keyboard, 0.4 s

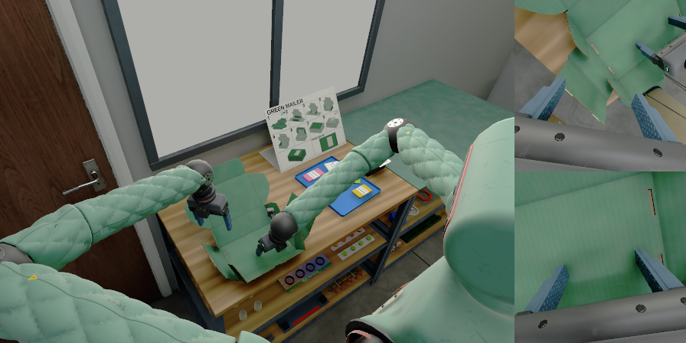R 44 1005 714, -19 94 29, 85 0 53, 90. L -138 815 667, 14 99 -2, 94 -14 -31, 90. Base. Camera 1022, 0 66 75, 100 0 0

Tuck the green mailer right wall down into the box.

L> a11 f6 w32 e27 l4
